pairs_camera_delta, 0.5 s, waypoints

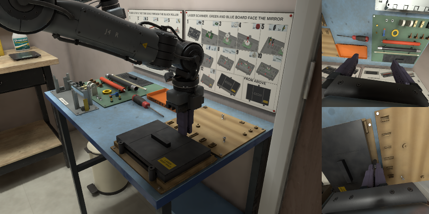R 68 62 678, 3 91 41, 79 -28 55, 8. L -158 -255 935, 20 85 50, -53 -34 78, 94. Base. Camera 385, -3 -91 -41

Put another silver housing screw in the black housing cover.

R: position x=+0 y=-5 z=-2 rotation rx=-0.1 ry=+0.0 rz=+0.0 grip=+4
